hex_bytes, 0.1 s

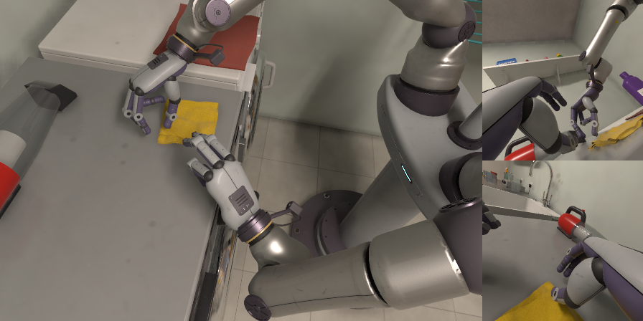R -152 536 448, -5 94 -34, -87 -21 -44, 29, tips 17 29 137, 25 75 138, 5 75 137, -11 30 88. L -50 497 343, -64 31 70, 24 95 -19, 60, tips 16 -13 137, 26 -90 138, 5 -90 138, -11 -31 88. Camera 574, 4 83 56, 100 -5 0

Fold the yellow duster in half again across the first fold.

80A7FE839800800800B6C8008008008008008008008008008008008007FF8007FF800800800700800800800800800800800800800800800800
